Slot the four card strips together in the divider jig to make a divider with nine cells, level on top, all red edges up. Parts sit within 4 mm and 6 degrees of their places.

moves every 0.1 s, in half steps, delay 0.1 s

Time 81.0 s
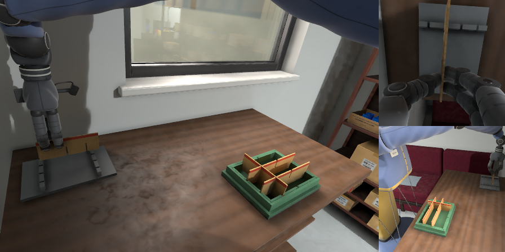C527 R414586372499600500554500416000t500490677i515510678m485510678e523473356

R503470497
R502474499
R502484499
hold
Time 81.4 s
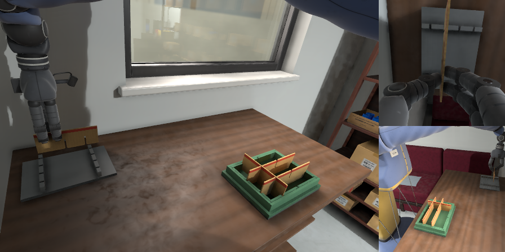C527 R414581372499600500554500416000t500490677i515511678m485510678e523470355

hold
R503494497
R506492498
R510488499500504500500
R516484500500510500500
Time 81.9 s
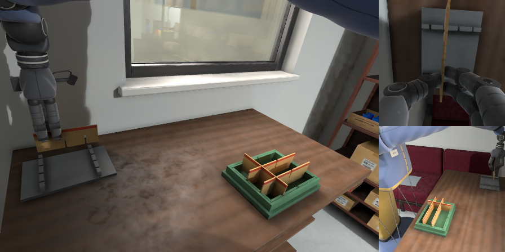C527 R415580371500600500553500415000t500490677i515511678m485510678e524469356

R521482500500512500500
R528482499499514498500
R535480501499516498500
R541480501499516498500
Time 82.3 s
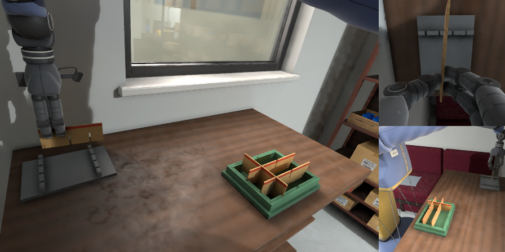C527 R420576372500600500544500410000t500490677i515511678m485510678e530466361

R547478502499516498500
R552478502500518500500
R559480504500520500500
R564482503499520498500e551482540
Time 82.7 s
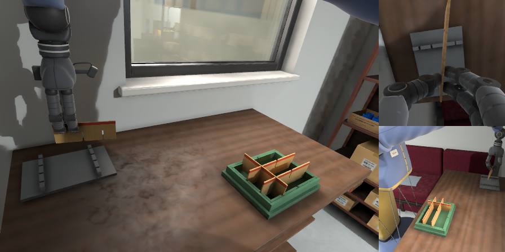C527 R430572373499600500532500405000t500490677i515511678m485510678e541462371

R566482503499518498500e553466531
R571482502499520498500e556464531
R578482504499520498500
R582486506497520497500
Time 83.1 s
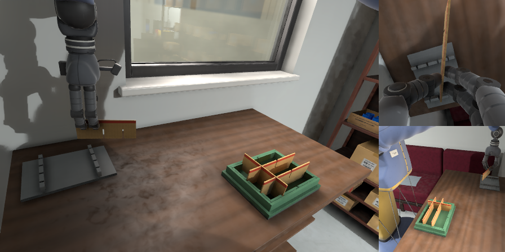C527 R445569374500600500517500402000t500490677i515511678m485510678e555454379

R583484507497522500500
R585484506499522498500e575492543
R587484506499522498500
R589486505497524497500e577490536
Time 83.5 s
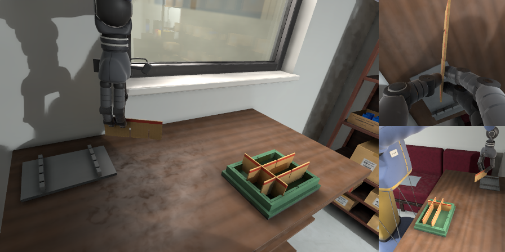C527 R464566376499600500501500400000t500490677i515511678m485510678e573452390

R595488505497524497500e579468524
R597488505499522498500e584466520
R597488505499522498500
R597492508499524498500
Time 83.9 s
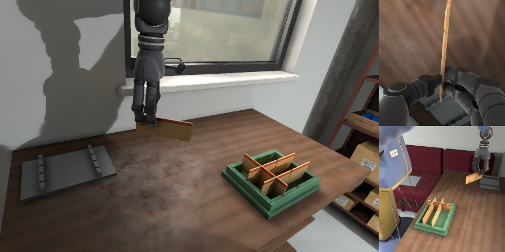C527 R485564377499600499484499401000t500490677i515511678m485510678e593446395

R597496508499524498500e590504530
R599496507497524497500
R597494505497524497500
R596496507499522498500e594508519
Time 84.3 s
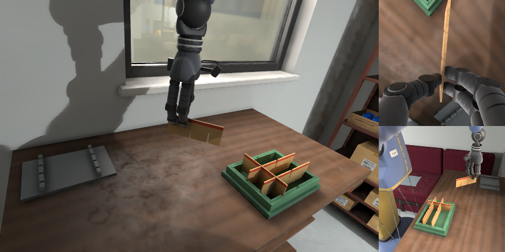C527 R507563379499600498466498406000t500490677i515511678m485510678e614447401

R594498508499522498500
R593498506499522498500
R590500506499522498500e591512511
R587500506499522498500
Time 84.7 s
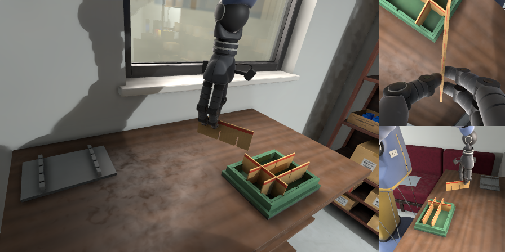C527 R528563381498600498450497413000t500490677i515511678m485510678e635448404

R585502506500522497500
R582506506500520497500
R576506505499520498500e581518498
R571508505499520498500e576500487
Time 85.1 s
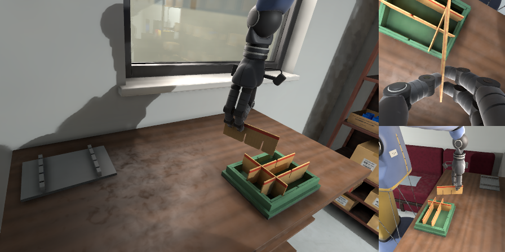C527 R547564383498600498437497423000t500490677i515511678m485510678e654452404

R566508503500518500500e568488481
R564510503500518500500
R559512504499518498500
R554514504499516498500e556524494
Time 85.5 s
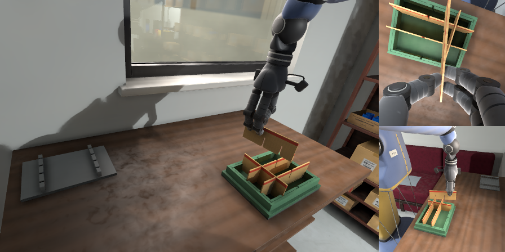C527 R561567384497600498426496433000t500490677i515511678m485510678e669453401

R546514505502516499500
R540514503502516499500
R531516502499514498500
R525516502499512498500
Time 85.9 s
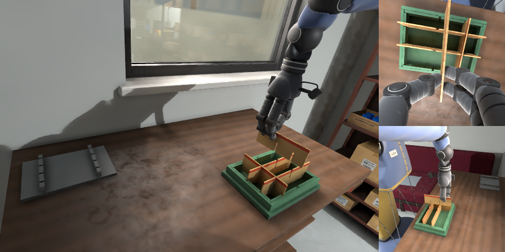C527 R571570385497600498419496441000t500490677i515511678m485510678e677456400

R518516500502508499500
R513512499
R507508499
R504504499t500511495i500490495
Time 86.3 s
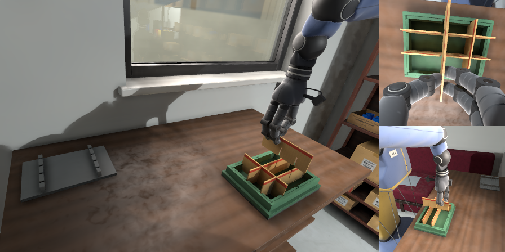C527 R575574386497600498416497446000t500490677i515511678m485510678e681459400

hold
hold
hold
hold
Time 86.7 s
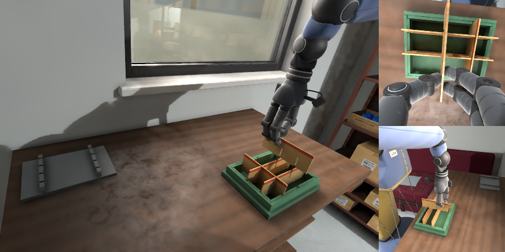C527 R576575386498600498416497446000t500490676i515510678m485510678e681460401

hold
R497498497
R496498495
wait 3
R499498498500502503500
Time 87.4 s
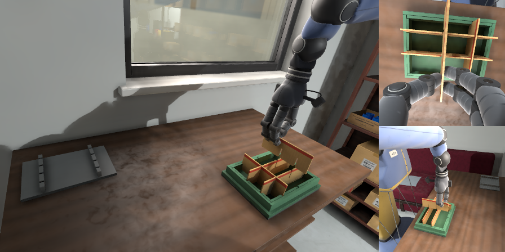C527 R575575386498600498416497446000t500490676i515510678m485510678e680460401

R499500498
R500504497501502502500
R499506498
R499504498501502502500
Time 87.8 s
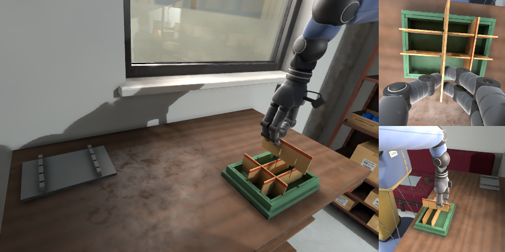C527 R575576386496600498415496447000t500490676i515510678m485510678e681461401

R499502498
R500500497
R500500497e504500499
R499504496
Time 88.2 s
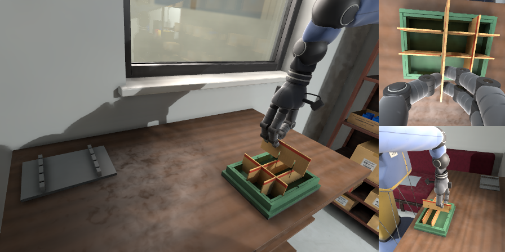C527 R575577387496600499415496448000t500490676i515510678m485510678e682461401

R499506496
R500508497
R500510497
R499512498
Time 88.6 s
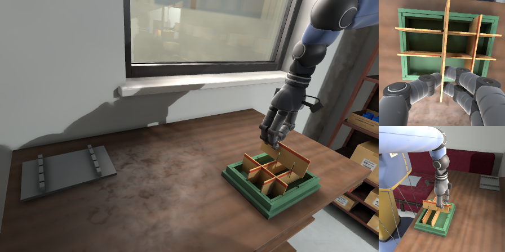C527 R575579387496600499415496448000t500490676i515510678m485510678e681462402

R499512498i500491497
R500510497
R500510497
R499510496
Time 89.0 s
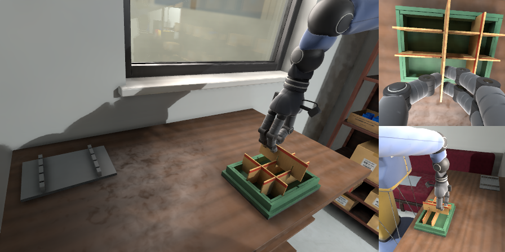C527 R575582387496600499415496448000t500490676i515510678m485510678e681464402

R499508496
R499504498
R499500498
hold
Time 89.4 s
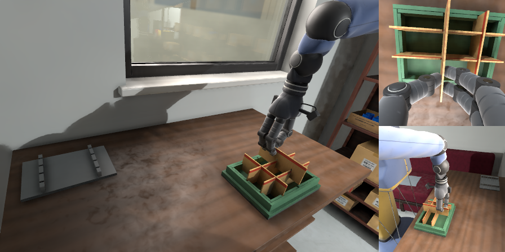C527 R575584387496600499415496448000t500490676i515510678m485510678e680465403

hold
R500498497
R500500497500498500500
hold
R499498496
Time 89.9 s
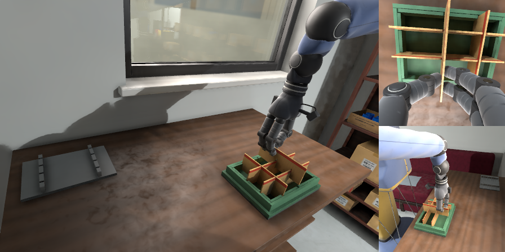C527 R575585387496600499415495447000t500490676i515510678m485510678e680465403

R499498496
R499500496
R499502496
R500504497
